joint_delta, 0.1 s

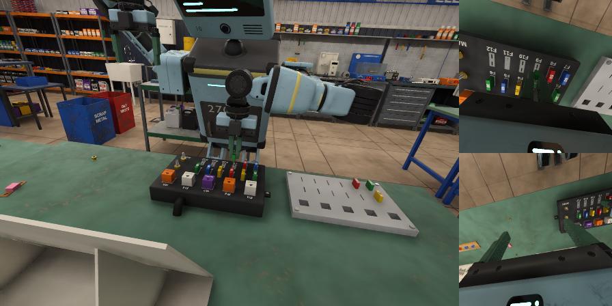R joints 20 136 43 114 -37 92 -133, 350 -253 335, 0 0 -100, 0 100 0, 110. L joints 119 26 -84 116 -87 96 -90, 410 64 91, 0 0 -100, 0 100 0, 8. Torso joints 381. Base. Camera 969 126 371, -89 -12 -44, -17 98 6

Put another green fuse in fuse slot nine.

L499502499503499500501492 B500500500
